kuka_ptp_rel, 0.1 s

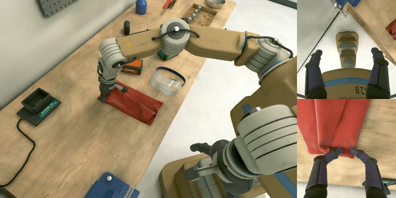R joints 95 30 -117 41 -70 11 54, 534 -461 17, 13 -15 -98, 64 77 -3, 18, tips 0 -18 146, 0 17 146. L joints 147 -14 -117 75 -63 62 -89, 347 5 277, 0 0 -100, 0 -100 0, 126, tips 0 75 146, 0 -74 147. Torso joints 509. Camera 536 38 709, -22 -52 -82, -96 27 9

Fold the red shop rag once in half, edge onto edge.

R: PTP_REL {A1 0.04, A2 0.26, A3 0.09, A4 0.36, A5 -0.01, A6 -0.16, A7 0.06}
R: GRIP(33.4)
R: SET_thumb({thumb_x 0.0, thumb_y -4.5, thumb_z -0.1})
R: SET_index({index_x 0.0, index_y 4.5, index_z 0.0})
L: PTP_REL {A1 -0.01, A2 -0.03, A3 -0.04, A4 -0.05, A5 0.01, A6 0.03, A7 -0.02}
